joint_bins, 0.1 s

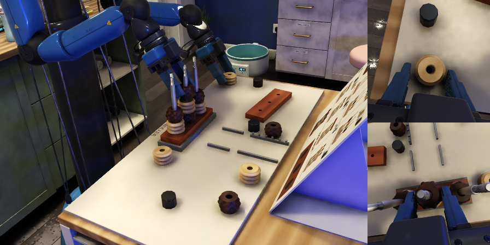R joints -32 -2 116 -9 -83 15, 479 -10 133, 53 14 -84, 26 -96 0, 42. L joints 13 -29 120 -2 -58 3, 366 286 32, 53 14 -84, 26 -97 0, 56. Torso joints 780. Base. Camera 1149 -620 559, -64 58 -50, 70 71 -7

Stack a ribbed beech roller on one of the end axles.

128 128 127 128 129 128 154 128 128 128 128 128 128 45 128 128 128 128
